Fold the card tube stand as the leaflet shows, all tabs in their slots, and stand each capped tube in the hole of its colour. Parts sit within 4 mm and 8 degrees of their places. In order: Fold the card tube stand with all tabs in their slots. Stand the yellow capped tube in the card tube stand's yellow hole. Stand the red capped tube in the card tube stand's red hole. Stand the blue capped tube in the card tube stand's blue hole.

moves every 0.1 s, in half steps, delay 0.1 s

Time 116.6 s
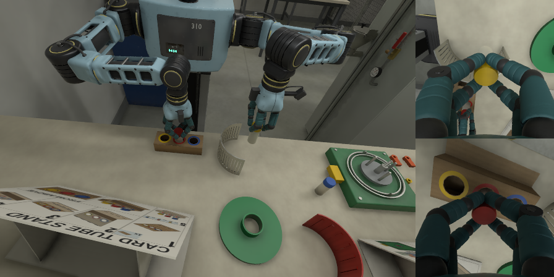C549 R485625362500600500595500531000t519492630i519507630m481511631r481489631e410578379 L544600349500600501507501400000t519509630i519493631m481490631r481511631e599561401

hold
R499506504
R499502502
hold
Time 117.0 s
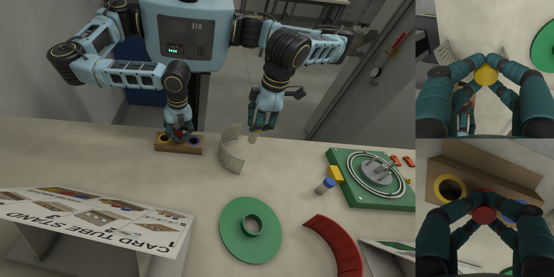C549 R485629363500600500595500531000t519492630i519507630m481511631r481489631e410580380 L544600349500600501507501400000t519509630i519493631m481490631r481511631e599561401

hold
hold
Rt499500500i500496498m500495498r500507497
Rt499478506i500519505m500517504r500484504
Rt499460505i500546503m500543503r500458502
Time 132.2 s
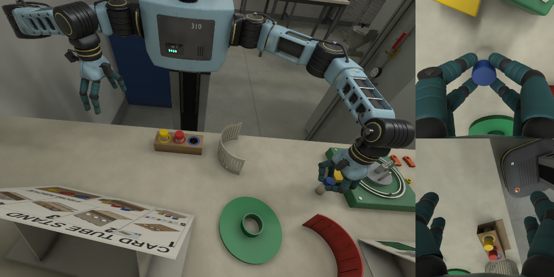C549 R426606378501600500535500594109t518437631i519563631m481563631r481437631e364569418 L606629322500600501530501405011t519511631i519484631m481484631r481514631e599571399

Lt500500499i500505500m500500499r500497500
L497486503t500497498i500504498m500504498r500496498
L497464503t500494497i500508496m500509496r500492496
L491436505t500491496i500511495m500513495r500489494e498472499
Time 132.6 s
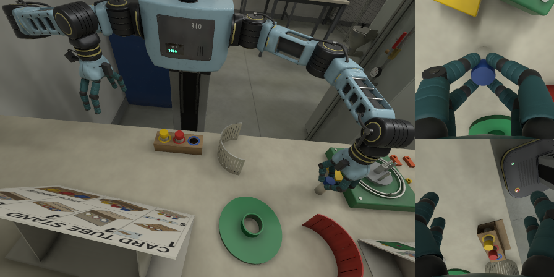C549 R426606378501600500535500594109t518437631i519563631m481563631r481437631e364569418 L606629322500600501530501405006t519509632i519487632m481485631r481511632e599571399

L484416510
L466406516500502500500m500511496r500489495
L443406525502504501500t499495498
L420418530502508501500
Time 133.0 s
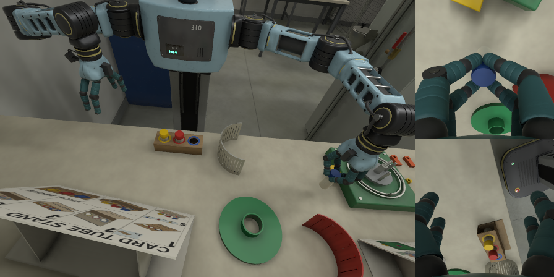C549 R426606378501600500535500594109t518437631i519563631m481563631r481437631e364570418 L604620322500600501530501405000t519505630i519490630m481488630r481509630e600566401

L408434532503510500500
L399448533503510500500
L394460536502510501500
L389468540502512501500
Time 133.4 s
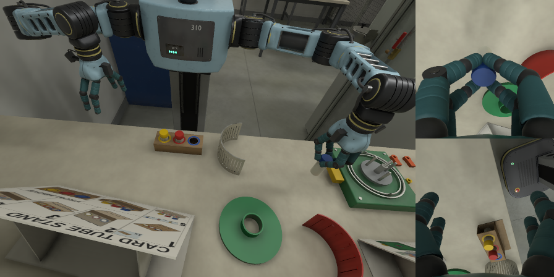C549 R426606378501600500535500594109t518437631i519563631m481563631r481437631e364570418 L592607326500600501526501404000t519505630i519490630m481488630r481509630e601563403

L385474544502512501500
L382478545502512501500
L382484547502512501500
L382490547502512501500
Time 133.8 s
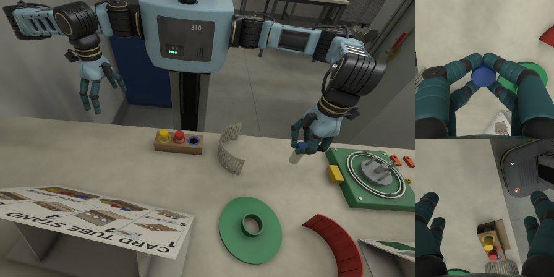C549 R426606378500600500535499594109t518437631i519563631m481563631r481437631e364570418 L572602333500600501520501402000t519505630i519490630m481488630r481509630e601562403

L382494550502512501500
L382498550502512501500e481486476
L382500550500510503500
L384500549500510503500
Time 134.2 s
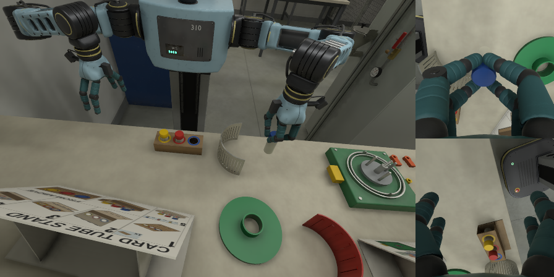C549 R426606378500600500535499594109t518437631i519563631m481563631r481437631e364570418 L553601340501600501513501401000t519505630i519490630m481488630r481509630e599561401

L384498549500510503500
L386498548502512501500
L388498547502512501500
L388502547502512501500
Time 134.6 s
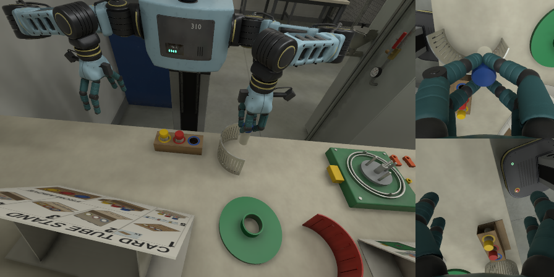C549 R426606378500600500535499594109t518437631i519563631m481563631r481437631e364570418 L535600348501600501508501400000t519505630i519490630m481488630r481509630e594558395

L385502550500510503500
L381510549500510503500e433484452
L381520546500510503500
L390538538502508501500
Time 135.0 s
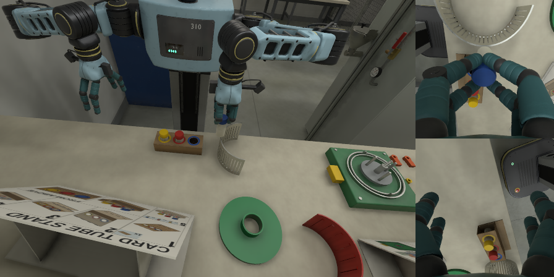C549 R426606378500600500535499594109t518437631i519563631m481563631r481437631e364570418 L519601354501600501502501400000t519505630i519490630m481488630r481509630e585556388

L409556531502508501500
L435568521
L460568514499504502500
L478556508
